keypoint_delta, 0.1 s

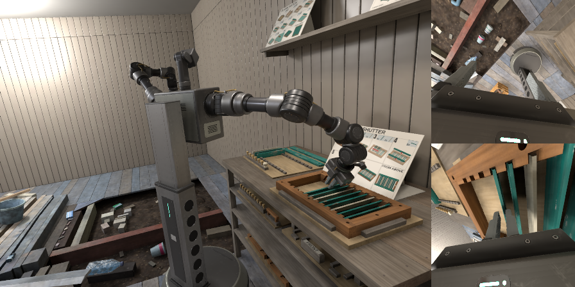R 460 485 1011, -17 82 55, 24 57 -78, 13. L -327 162 1903, 0 100 0, 73 0 -69, 110. Base. Camera 560, -3 24 97, 99 11 0

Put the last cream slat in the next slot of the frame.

R502472496499500500499500500 L500500500 B500500500
